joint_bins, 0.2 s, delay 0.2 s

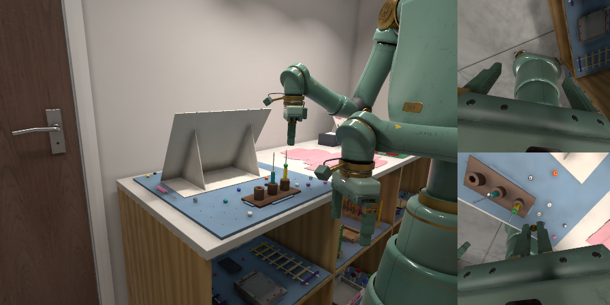R joints 9 13 -9 113 124 161 -46, 362 -247 975, 0 -1 -100, -18 -98 0, 13. L joints 5 0 -27 91 40 -115 65, 334 99 848, 0 0 -100, 0 -100 0, 110. Torso joints 493. Base. Camera 656 617 1142, -9 -97 -23, -100 9 0

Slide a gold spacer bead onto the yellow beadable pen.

134 126 121 122 132 123 138 22 128 128 128 128 128 128 128 255 128 128 128 128
